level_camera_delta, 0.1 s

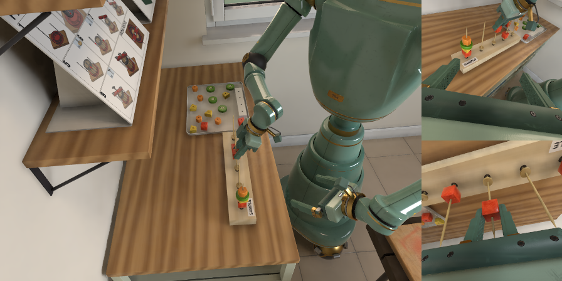R 42 821 727, -47 88 -2, 3 0 -100, 27. L 232 747 502, -61 45 65, 73 0 68, 110. Camera 1719, -5 72 69, 100 6 0

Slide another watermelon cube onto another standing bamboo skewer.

R500506501500500500497 L500500500
